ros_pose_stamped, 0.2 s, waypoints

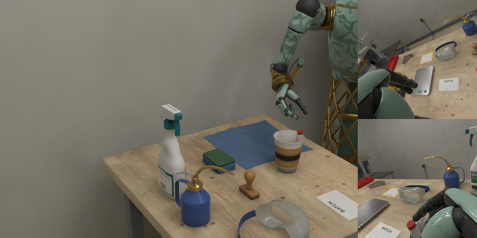R 467 -197 1073, 45 74 -50, 85 -53 -2, 19, tips 13 17 104, 13 60 105, 5 37 62. L 379 -37 1297, 0 0 -100, -100 0 0, 81, tips 13 10 103, 18 -89 104, 3 -89 105. Camera 1943 -129 1739, -87 -26 -42, -27 96 -3
right_pose: {position: {x: 0.4673, y: -0.1974, z: 1.0733}, orientation: {x: -0.760, y: -0.414, z: -0.435, w: 0.249}}
right_gripper: {position: 0.0187}
right_thumb: {thumb_x: 0.0130, thumb_y: 0.0174, thumb_z: 0.1044}
right_index: {index_x: 0.0132, index_y: 0.0605, index_z: 0.1048}
right_middle: {middle_x: 0.0055, middle_y: 0.0369, middle_z: 0.0622}
left_pose: {position: {x: 0.3785, y: -0.0370, z: 1.2969}, orientation: {x: -0.707, y: 0.707, z: 0.002, w: 0.000}}
left_gripper: {position: 0.0806}
left_thumb: {thumb_x: 0.0127, thumb_y: 0.0103, thumb_z: 0.1033}
left_index: {index_x: 0.0178, index_y: -0.0890, index_z: 0.1043}
left_middle: {middle_x: 0.0035, middle_y: -0.0895, middle_z: 0.1053}

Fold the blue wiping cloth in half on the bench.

right_pose: {position: {x: 0.4184, y: -0.1910, z: 1.0650}, orientation: {x: -0.812, y: -0.421, z: -0.339, w: 0.222}}
right_gripper: {position: 0.0189}
right_thumb: {thumb_x: 0.0130, thumb_y: 0.0171, thumb_z: 0.1044}
right_index: {index_x: 0.0131, index_y: 0.0598, index_z: 0.1048}
right_middle: {middle_x: 0.0055, middle_y: 0.0369, middle_z: 0.0623}
left_pose: {position: {x: 0.3778, y: -0.0362, z: 1.2973}, orientation: {x: -0.707, y: 0.707, z: 0.001, w: 0.000}}
